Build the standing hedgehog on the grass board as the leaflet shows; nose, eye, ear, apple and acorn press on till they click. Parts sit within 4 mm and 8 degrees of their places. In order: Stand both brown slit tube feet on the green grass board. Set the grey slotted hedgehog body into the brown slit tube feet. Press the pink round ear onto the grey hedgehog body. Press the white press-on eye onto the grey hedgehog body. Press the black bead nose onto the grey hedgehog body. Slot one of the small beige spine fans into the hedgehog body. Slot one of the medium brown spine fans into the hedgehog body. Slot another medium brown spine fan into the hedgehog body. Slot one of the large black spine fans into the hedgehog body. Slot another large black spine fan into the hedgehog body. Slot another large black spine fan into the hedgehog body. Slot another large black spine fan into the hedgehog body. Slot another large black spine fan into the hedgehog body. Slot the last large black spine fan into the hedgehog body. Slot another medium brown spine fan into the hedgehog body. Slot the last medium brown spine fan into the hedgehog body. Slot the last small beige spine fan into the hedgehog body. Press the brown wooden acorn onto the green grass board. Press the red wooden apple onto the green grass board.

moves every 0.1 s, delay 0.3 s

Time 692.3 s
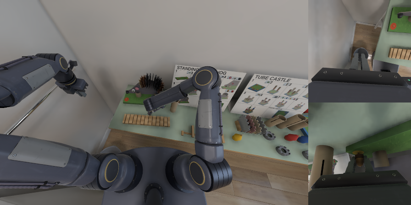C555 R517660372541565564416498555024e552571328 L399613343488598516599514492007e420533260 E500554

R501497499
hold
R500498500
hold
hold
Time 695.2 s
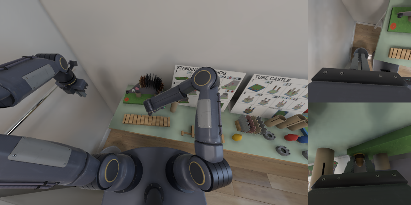C555 R517663371541566563416499555034e551572329 L399613343488598516599514492007e420533260 E500554

R495493489500500501500 L520501504503499499540
R490487482 L535501508505499497540
R486481477 L550501514508499496540
R486476475500499500500 L558502518509498495535
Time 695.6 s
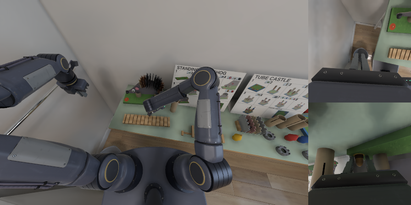C555 R517662370541566563416499555034e551572329 L401613344488598517599514493007e420533260 E500554

R492468477500495500500 L562503520509498495500
R501460484499490500500 L563503520510498495500
R514453496499483501500 L561504519510498495500
R524449505499478501500e563463453 L555504517508499495500
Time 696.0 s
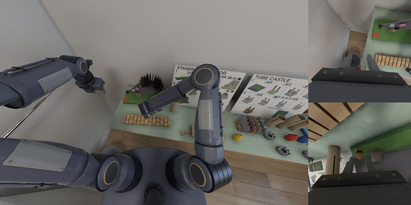C555 R511653361539566564415499553034e548566325 L423614351493596528600508496052e421533260 E500554

R528448508499476501500 L543503513506499496500
R529453507499476500500 L526502507504499498500
R530462506500477500500 L510501502502500499500
R529472506500480500500
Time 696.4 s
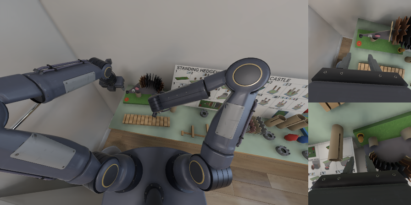C555 R517632360520568571404498528034e566551310 L448617359499592540600501500052e424533267 E500554

R521486505500487500500
R516495504501492501500
R518499504501492501500
R521500503501491500500 L500499499
